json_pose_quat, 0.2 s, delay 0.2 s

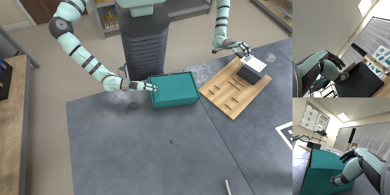R 538 -69 837, -4 74 -68, 62 55 56, 56, tips 13 5 104, 18 74 105, 3 73 105. L 463 485 848, 94 25 -25, -24 -6 -97, 17, tips 13 -25 104, 18 -54 105, 3 -55 105. Base. Camera 928 -170 1483, -47 9 -88, 22 97 -2
{"right": {"position": [0.538, -0.069, 0.837], "rotation": [0.147, -0.292, -0.867, -0.375], "gripper": 0.056, "thumb": [0.013, 0.005, 0.104], "index": [0.018, 0.074, 0.105], "middle": [0.003, 0.073, 0.105]}, "left": {"position": [0.463, 0.485, 0.848], "rotation": [0.488, -0.624, 0.483, -0.373], "gripper": 0.017, "thumb": [0.013, -0.025, 0.104], "index": [0.018, -0.054, 0.105], "middle": [0.003, -0.055, 0.105]}, "base": [0.000, 0.000, 0.000]}

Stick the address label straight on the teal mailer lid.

{"right": {"index": [0.018, 0.073, 0.105], "middle": [0.003, 0.074, 0.105]}, "left": {"position": [0.468, 0.487, 0.848], "gripper": 0.021, "thumb": [0.013, -0.022, 0.105], "index": [0.018, -0.056, 0.106], "middle": [0.003, -0.056, 0.105]}}
